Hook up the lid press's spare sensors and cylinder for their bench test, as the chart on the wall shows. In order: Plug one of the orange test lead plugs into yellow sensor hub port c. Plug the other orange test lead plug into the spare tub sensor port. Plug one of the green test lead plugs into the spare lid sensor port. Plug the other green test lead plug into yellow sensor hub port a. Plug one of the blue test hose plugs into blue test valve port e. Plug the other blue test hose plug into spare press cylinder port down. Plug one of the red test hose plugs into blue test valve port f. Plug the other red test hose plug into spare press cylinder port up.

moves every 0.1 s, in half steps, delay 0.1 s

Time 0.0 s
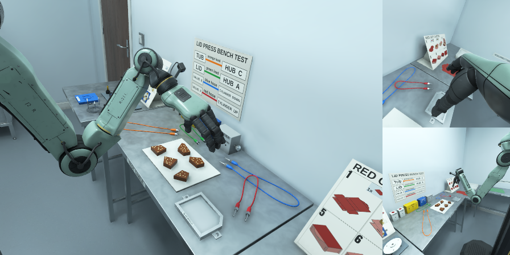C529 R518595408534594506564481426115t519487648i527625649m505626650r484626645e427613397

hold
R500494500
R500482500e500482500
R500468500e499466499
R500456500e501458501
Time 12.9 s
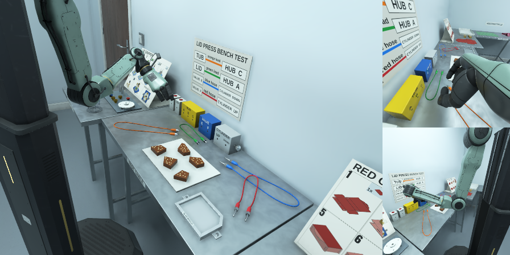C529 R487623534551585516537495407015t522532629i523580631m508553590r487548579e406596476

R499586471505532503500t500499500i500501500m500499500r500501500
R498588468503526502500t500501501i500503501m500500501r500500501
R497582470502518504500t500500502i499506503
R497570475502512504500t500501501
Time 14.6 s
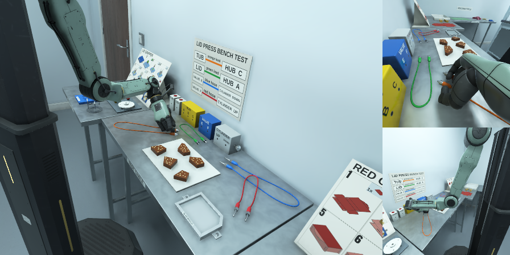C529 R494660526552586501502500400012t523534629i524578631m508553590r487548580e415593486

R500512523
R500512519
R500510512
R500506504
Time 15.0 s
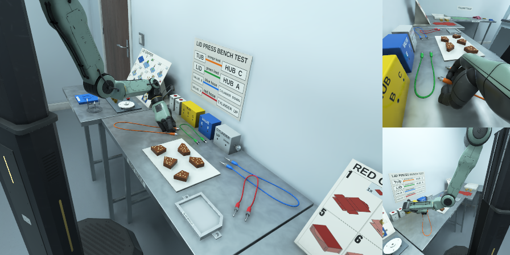C529 R494663530552586501502500400010t523536628i524578631m508553590r487548580e417592490

hold
Rt499498501
Ri499501500
Rt498498501
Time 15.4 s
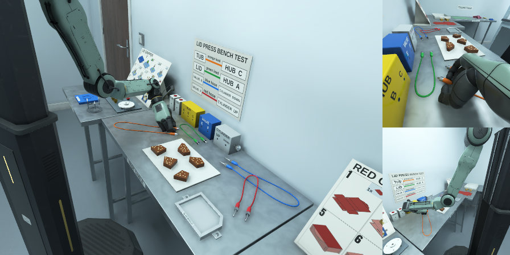C529 R494663530551586501502500400010t523536628i523578630m508553590r487548580e417592490

hold
Rt499499501i500499501
Rt499503500i500496500
hold
Rt499504500i500495500
Ri500496500
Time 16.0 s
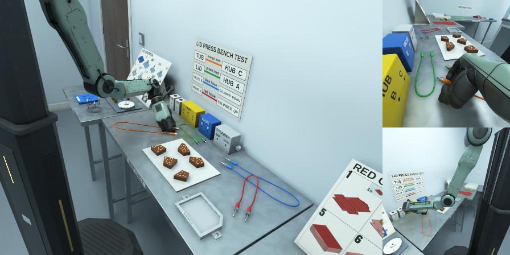C529 R494663530551586501502500400007t523537628i524575630m508553590r487548580e417592490

Ri500496501
Rt499502500i500495500
Rt499502500i501495500
Rt499498500i500499500
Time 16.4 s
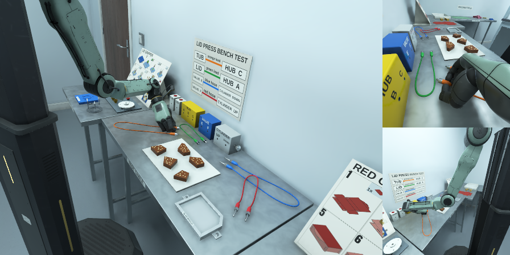C529 R494663530551586501502500400002t523540628i524570631m508553590r487548580e417592490

Rt499502499i500498499m500500499r500500499
Rt500505498i501495497m500499496r500500496
Rt500508497i501493496
R500502500m500500496r500500496
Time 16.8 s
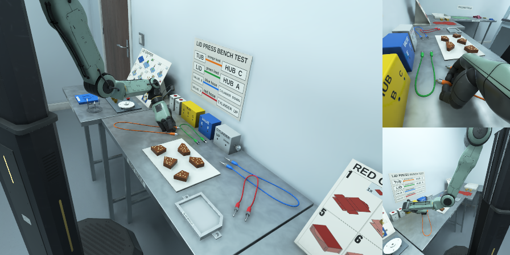C529 R494663530551586501502500400001t523540628i524568630m508552588r487548578e417592490

R500494500t500508497i501493497m500500496r500500497
R501484498m500500496r500500497
R505472499501496498500t501505498i501495498m500500496r500500497
R510464499502488497500t501503500i501497499m500500496r500501497
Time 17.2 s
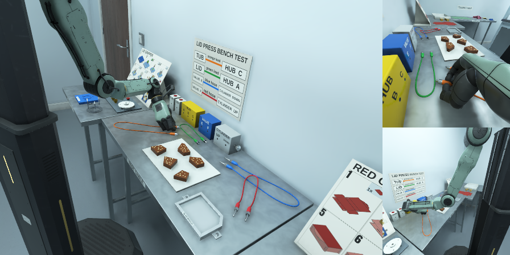C529 R494660530551586502503500400000t522542628i525568630m508552582r487549573e416592488

R514472499505478496500m500500496r500501497
R517484499508472495500t501503499m500501497r500501497
R515490498508470498500t500505498i500496498m500501498
R513494498509468501500t501505497i501495497m500501498r500501498
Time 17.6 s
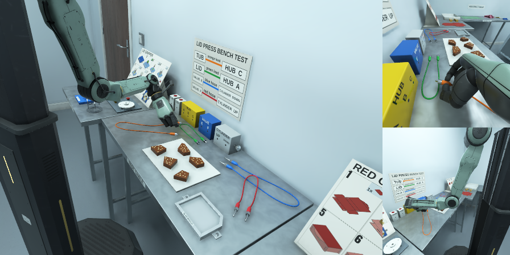C529 R498655530552584514520504402000t523541628i525568631m508553578r487550569e411595479

R513494498508468502500t501504498m500501498
R514492499506468506500t501505498r500502499
R524492503503474507500t501504498i500496498
R531496507500482507500t501505498i500495498
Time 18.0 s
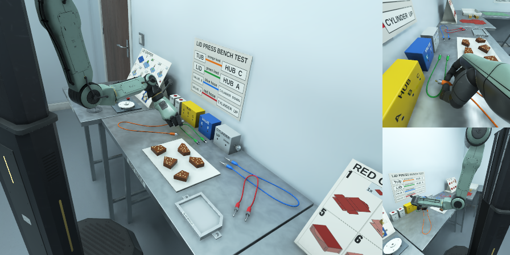C529 R501654531543585530543510410000t523542628i525568630m508554576r487551568e408597472

R526502511501490505500t501503499i500497499
R517508510m500500501
R507506504
hold
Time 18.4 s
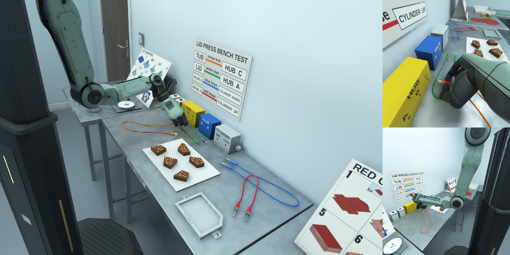C529 R506654533538586533548513413001t523541628i525568631m508554576r487552568e410596474

hold
R500500500
hold
hold
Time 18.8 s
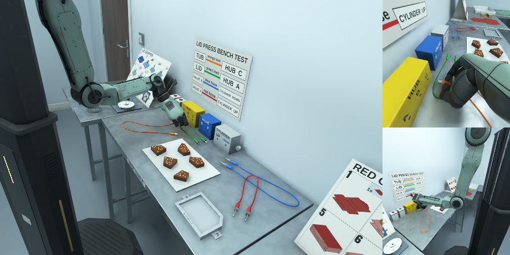C529 R505654533538586533548512413001t523541628i525568631m508554576r487552568e410596474

hold
hold
hold
R507500504501496498500
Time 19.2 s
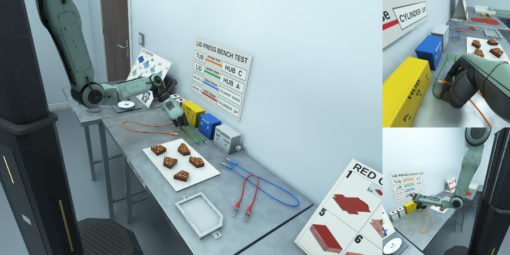C529 R505654533538586533548512413001t523541628i525568631m508554576r487552568e410596474

R512500507501492498500
R514500508501494498500
R514500508
R514498511
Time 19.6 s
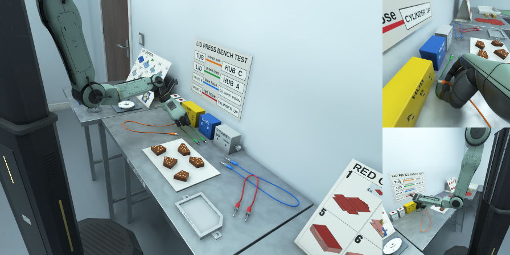C529 R508655535538586535551512415001t523541628i525568631m508554576r487552568e411596475

R514498511500498500500
R510500506
R507500504
R505498503
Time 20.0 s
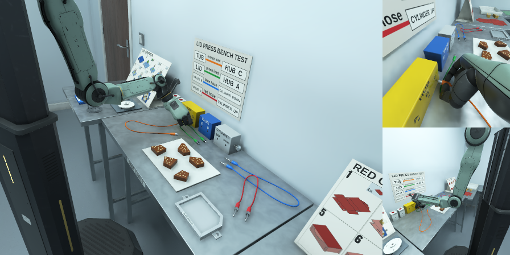C529 R511654537537586536552512416000t523542628i525568631m508554576r487552568e413595477

hold
Rt501505498i501495498
Rt501506498i501494498
Rt501507498i501493497
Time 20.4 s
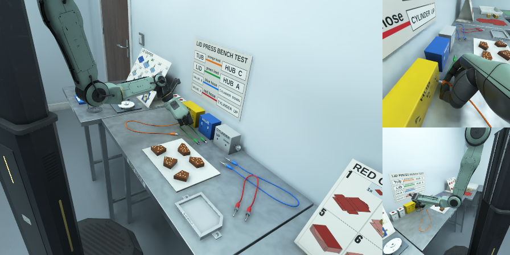C529 R511654537537586536552512416000t523542628i525568631m508554576r487552568e413595477

Rt501508497i501493496m500500499
Ri501492495
Rt502511495i502489494m500500501
R503500502t503520489i504482488r500499501
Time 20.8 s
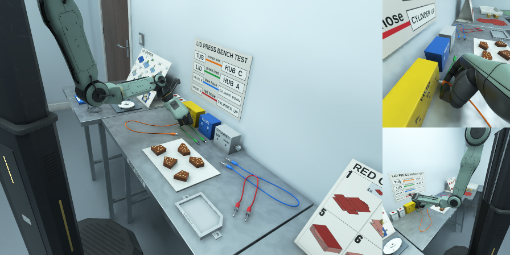C529 R511654537537586536552512416000t523542629i524568631m508554576r487552568e413595477

R504500505t504526483i506476482
R507498507t504527483i506475482
R511496509m500500499r500501499
R514494511i506474481
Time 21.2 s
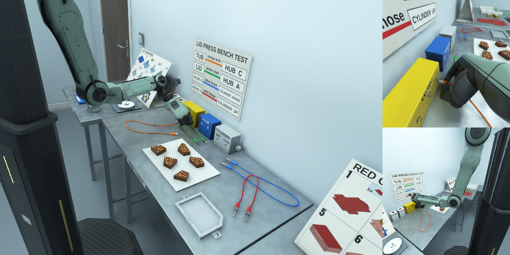C529 R511654537537586535552512415000t523543628i524568631m508554577r487551568e414595478

R516494512
R516494512501500498500
R515494514
R514496511
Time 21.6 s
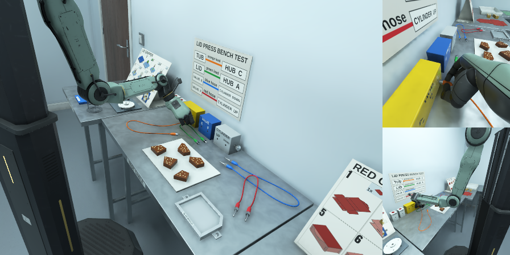C529 R513654538538586535552512415000t521543628i524568632m508554576r487552568e415595479

R512496507
R512494507
R511492509
R510492511
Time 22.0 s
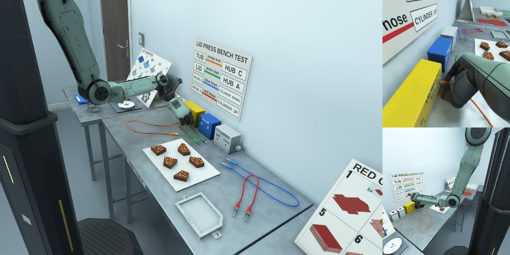C529 R513654538537586535552512415000t521543628i524568632m508554576r487552568e415595479

R509494512
R509496512
R509498512
R510498511
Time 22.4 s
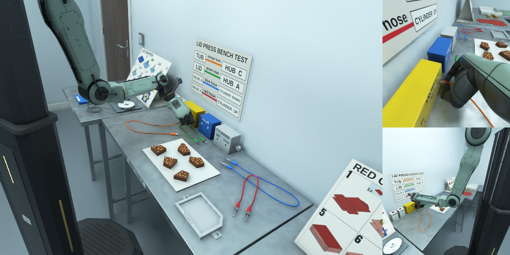C529 R513654538538586535551512415000t521543628i524568632m508554576r487552568e415595479

R511498509
hold
R511496509
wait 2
R507496507
R502498504
R500498500
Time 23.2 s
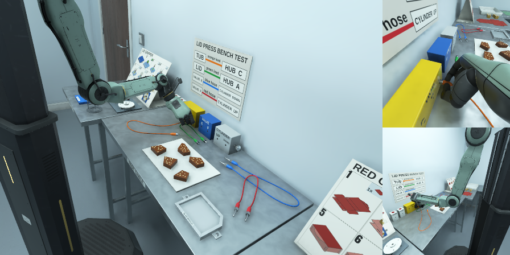C529 R513654538538586535552512415000t521543628i524568632m508554576r487552568e415595479

R497500498
R495500497
Rt505525485i506475482m500500499
Rt504525484
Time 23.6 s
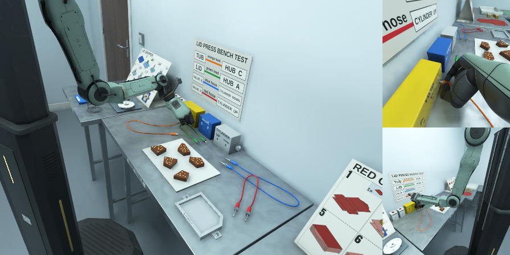C529 R513654538538585536552512415000t522543629i524568632m508554576r487552568e414595478

Rt504526483i506474481
Ri506474480
Rt503521488i505479486
Rt501507496i502492496
R498500499t500499500i500501500
R500498500
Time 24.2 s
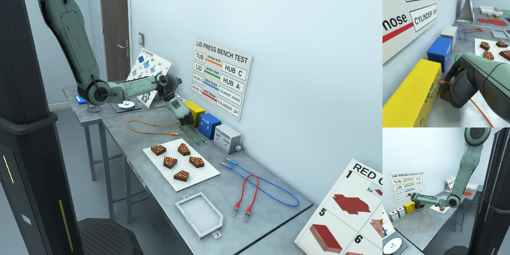C529 R513654538538586536552512415000t522543629i525568632m508554575r487552568e414595478

Rt500499500i499501500
Rt500499500i500501500
R500498500t500497500i500503500
R495490497t500493500i499508499m500499504r500498503
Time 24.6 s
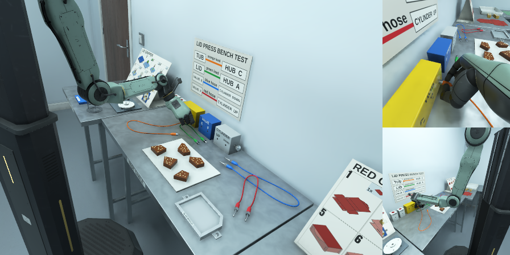C529 R513653538538585536552512415002t522541629i524570632m508554575r487552568e414595478

R491482492t501491500i499509498m500498508r500497507
R485472486t500495500i499506499m500499510r500497508
R478466479498504499500t500499500m500500508r500499507
R462468467499514495500m500500506r500500505
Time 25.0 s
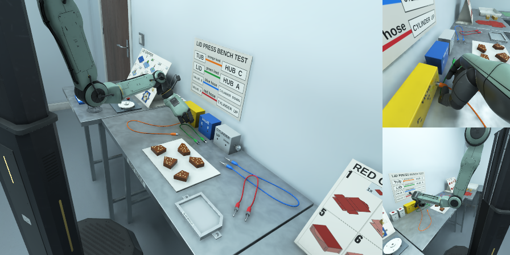C529 R509648535538585535551512415012t522534629i523579631m508552586r487549576e411596475

R447476456498524492500
R449486457495530492500m500500502r500500502
R456496461494534494500i500499500
R460502466493534496500
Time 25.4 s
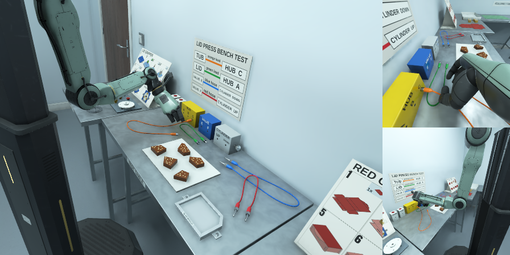C529 R499644525550584523532507406012t522534629i523579631m508552589r487549579e406597471

R462506467491534499500
R458518465492530502500
R456532461492524505500
R463536465494516506500
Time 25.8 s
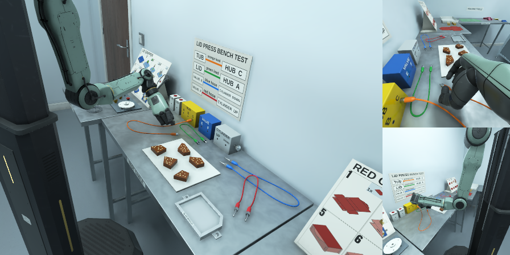C529 R491647518553584509513502401011t522534629i523578631m508552589r487549579e406597471

R472530476495510504500
R487518487
hold
R500500500
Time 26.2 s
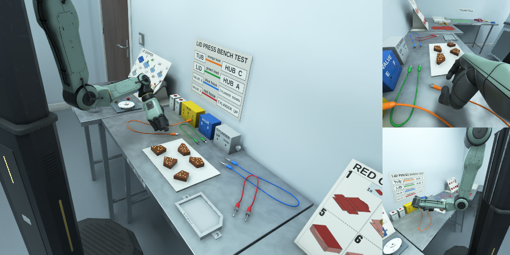C529 R486652513552586503506500400011t522534629i523578631m508552589r487549579e404597470

hold
hold
hold
R509508501500504500500t500501500
R518518502500508500500
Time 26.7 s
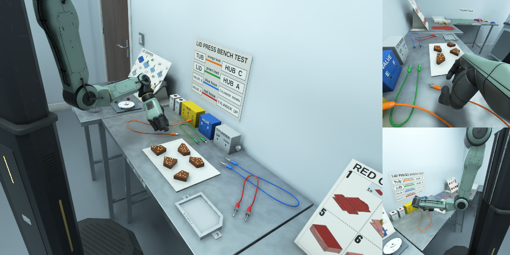C529 R486652513552586503506500400011t522534629i523578631m508552589r487549579e405597471

R527526502500512500500
R531532503500512500500
R527532502502510501500
R516530500
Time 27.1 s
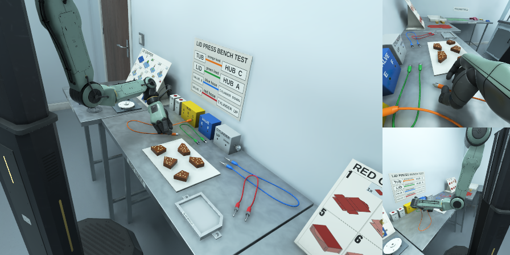C529 R492659513552586498498500400011t522535629i523578631m508552589r487549579e411596477

R508522498500502500500
R503514499
R500506500
R500504500
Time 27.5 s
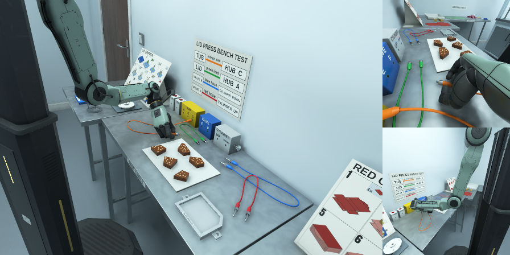C529 R494663513552586498496500400010t522535628i523578631m508552589r487549579e412595479

R500504500
hold
Rt500499501
hold
Rt500500501i500498500
Rt500504500i501495500
hold
Ri501495500
Ri500495500
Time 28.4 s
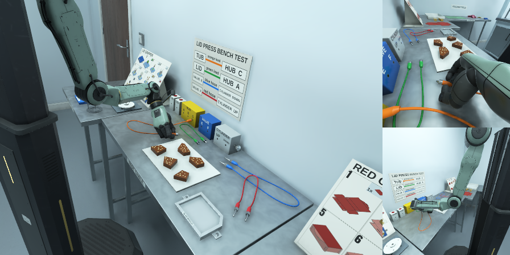C529 R494663513552586498496500400005t523539628i524573630m508552589r487549579e412595479

Ri500495500
Rt499502500i500495500
Rt499500500i500500501
Rt499502499i500498499
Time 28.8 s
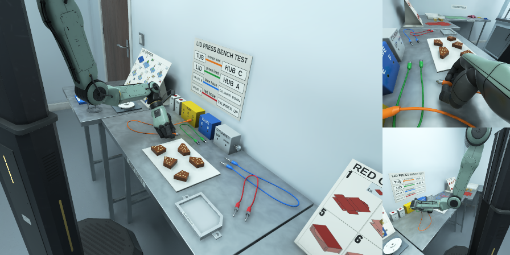C529 R494663513552586498496500400001t523540628i524568631m508552589r487549579e412595479

Rt500505498i501495497m500500497r500500496
R498502499t500508497i501493496m500500496
R498494499
R500482500t500508497i501492497m500500496r500500497
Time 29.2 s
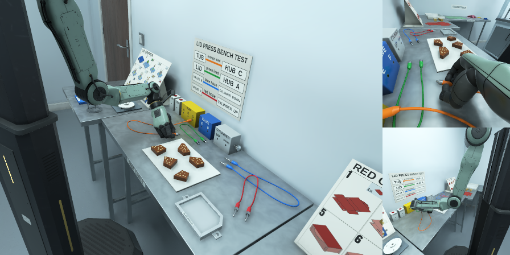C529 R494663513551586498496500400000t523541628i525568630m508552586r487549576e412595478

R498464508501498498500t501505498i501494498m500500496r500500497
R494452517504494498500t501503499i501497499m500500496r500500497
R487442537508488498500i501496498m500500496r500501497
R481440554514482497500t500505498m500500496r500501497
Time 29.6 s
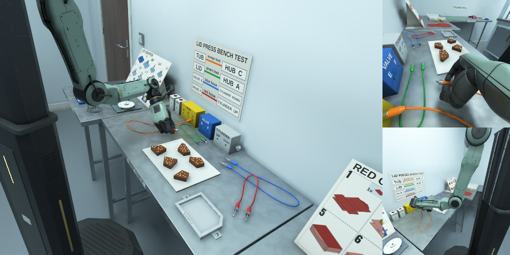C529 R493654516552585502499502400000t523541628i525567631m508552581r487549572e410596477

R475454571515480498500t501506498i501494497m500500496r500501497
R471474586516478500500t501507497m500501497r500501497
R470490594516478500500t501508497i501493496
R469498596516478500500t501508496i501492495m500501499r499501498
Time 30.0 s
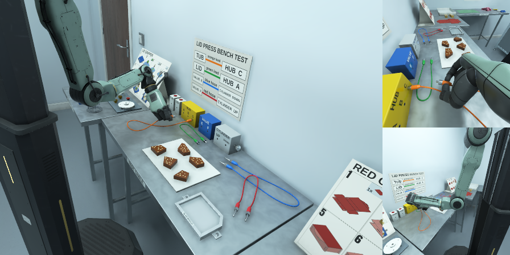C529 R488645531551584517513513402000t523541628i525567631m508553577r487550569e408596477

R468500595517478503500
R468500595516478508500t501509496i502491496
R468502595515476509500r500501500
R469504593515476509500
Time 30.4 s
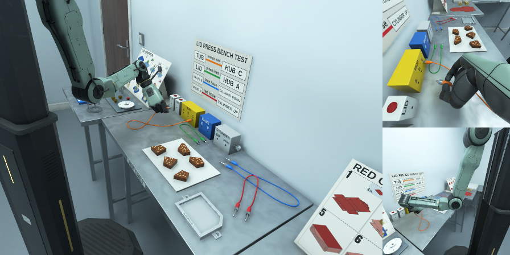C529 R479645556544582537530526408000t523541628i525567630m508554576r486551567e408595484

R470514592514476511500
R474526585512478512500
R483532569507482511500
R496534552504488509500
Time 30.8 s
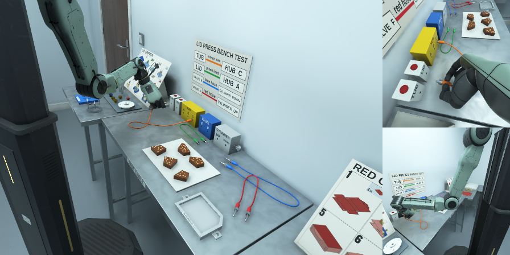C529 R473649576530581550542536417000t523541629i525567631m508554576r486552567e410592492

R507528530503494507500
R512518515
R510508504
Rt501508496i501493496
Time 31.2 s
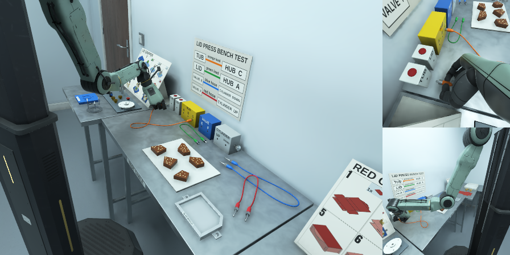C529 R474654582525581553544539419000t523541629i525567631m508554576r486552567e412591496

Rt501505498i500495498
Rt501504498i500496498
hold
Rm500500501r500499501
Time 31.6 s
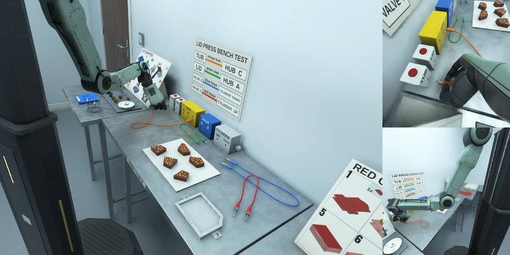C529 R474654582525581553544539419001t523541629i525567631m508554576r486552567e412591496

R500500500
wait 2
R506500506501500498500
R511502509
R515502509501502498500
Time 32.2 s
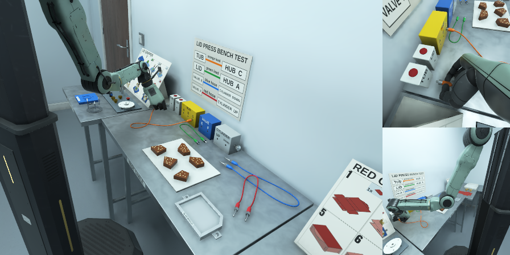C529 R475654583526581553544539419001t523541629i525567631m508554577r486551568e412590497

R518500509
R515498509
R514500508
R512500507
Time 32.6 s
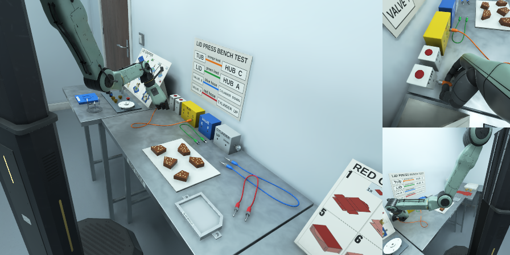C529 R478654585527580553544539419001t523541629i525567631m508554577r486551568e414589499

R509500505
R505500503
Rt501505498
Rt501506498i501495498
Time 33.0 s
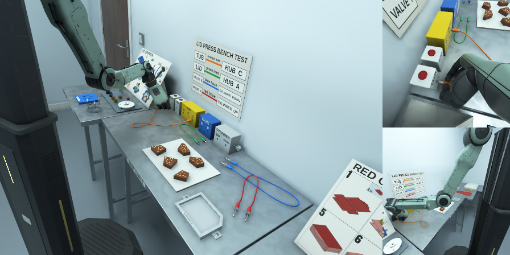C529 R480655586527580553544539419000t523541628i525567631m508554577r486551568e415589500

Rt501507497i501494497m500500499
Rt501508497i501493497r500501499
Rt502509497i502492496
Rt502512495i502489494r501500500
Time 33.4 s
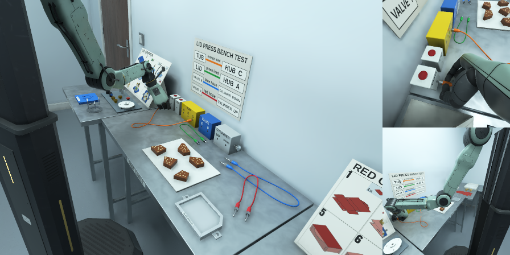C529 R480655586527580553544539419000t523541628i525567631m508554576r486552568e415588500

R502498504t504520489i504482488m500500502r500499502
R506498506t504527483i505476482m500500501r500499501
R510498506i506475482
R514496508t505527483m500500499r500501499
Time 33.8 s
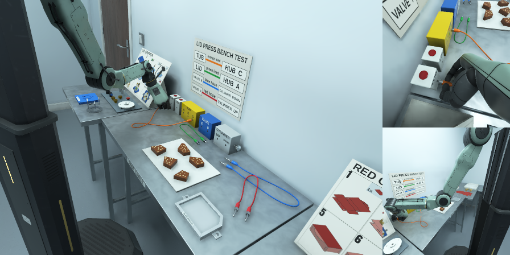C529 R480655586527580553544539419000t523542628i525567631m508554577r486551569e415588501

R515496509
R517496510
R516496512
R516496512
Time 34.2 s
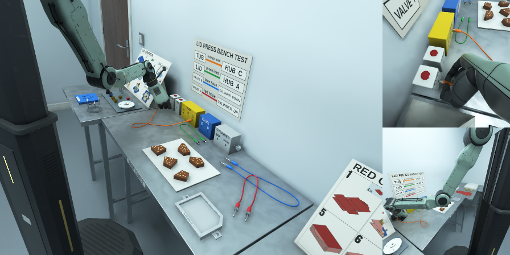C529 R481654587527580553544539419000t522542628i524567631m508554576r486552568e416587503

R514496508
R515496507t504527483i506474481
hold
R512494507
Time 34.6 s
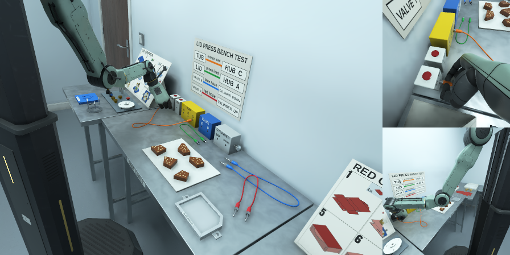C529 R481654587527581553544539419000t522543628i524567631m508554576r486552568e416587502

R511494509
R510496511
hold
R510498511
